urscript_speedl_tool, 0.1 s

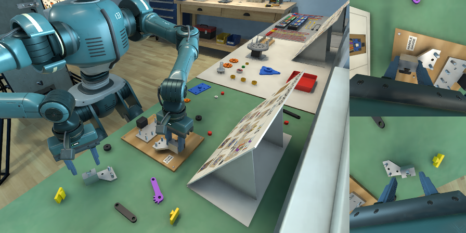R -272 459 372, 0 100 -1, -84 0 -55, 54. L -10 482 472, 0 100 0, -79 0 61, 39. Base. Camera 1352, -1 61 79, 100 2 0

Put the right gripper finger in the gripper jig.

speedl(in_tool([0.000, 0.000, 0.000, 0.00, 0.00, 0.00]), a=5) # right
rq_move(129) # right
speedl(in_tool([-0.006, 0.006, 0.025, 0.00, 0.00, 0.00]), a=5) # left
rq_move(195) # left
set_base([0.000, 0.000, 0.00])
